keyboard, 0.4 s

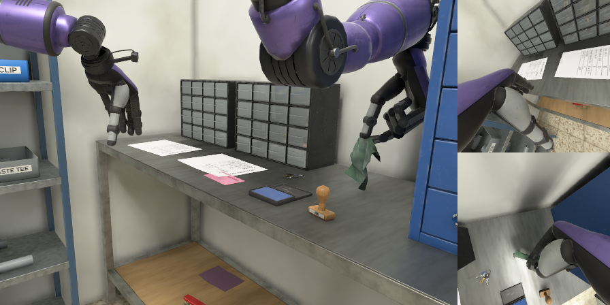R 400 160 967, -61 78 14, 76 63 -17, 0, tips 27 71 215, 29 95 217, 12 79 110, -18 75 98, -39 73 89. L -346 199 1160, 0 100 0, -11 0 -99, 168, tips 26 19 216, 37 -182 218, 7 -183 219, -22 -184 213, -49 -181 180. Camera 1207, 0 22 98, 100 -1 0

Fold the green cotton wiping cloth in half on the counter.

R> d4 r9 w3 e1 j4
